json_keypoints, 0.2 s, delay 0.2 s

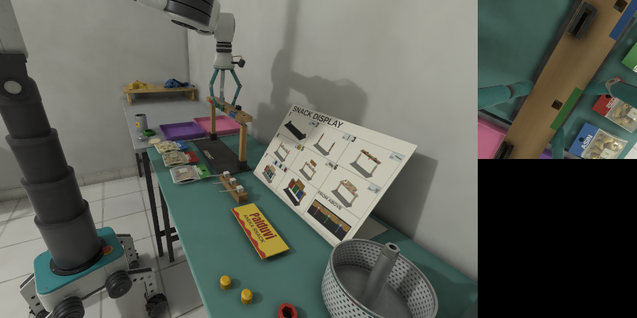R 616 -191 220, 1 -1 -100, -96 28 -1, 61, tips 0 -37 200, 31 20 200, -32 19 199. Base. Camera 29 -911 441, 62 65 -45, 74 -67 4
{"arm": {"points": [615.2, -190.0, 339.7, 654.8, -202.6, 220.0, 576.8, -180.1, 219.3], "thumb": [0.0, -36.5, 199.5], "index": [31.1, 19.8, 200.0], "middle": [-32.1, 19.4, 199.3]}, "base": [0.0, 0.0, 0.000]}

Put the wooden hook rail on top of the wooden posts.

{"arm": {"points": [615.5, -190.6, 327.6, 648.3, -201.3, 207.9, 584.3, -182.8, 207.3], "thumb": [0.0, -24.0, 197.5], "index": [28.2, 12.6, 198.9], "middle": [-29.3, 11.7, 198.1]}, "base": [0.0, -0.1, 0.000]}
